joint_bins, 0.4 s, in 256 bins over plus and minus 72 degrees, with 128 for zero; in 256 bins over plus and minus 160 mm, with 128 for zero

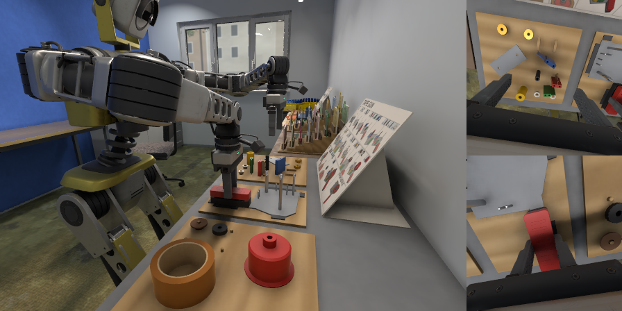R joints 85 21 -103 110 -101 78 -89, 353 -28 41, 2 0 -100, 1 -100 0, 35. L joints 76 53 -68 106 -95 103 -134, 435 243 162, 0 0 -100, -7 -100 0, 110. Torso joints 380. Base. Camera 543 -583 323, -29 91 -30, 95 30 -2

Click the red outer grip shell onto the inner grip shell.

130 128 130 129 130 130 128 59 128 128 128 128 128 128 128 255 128 128 128 128
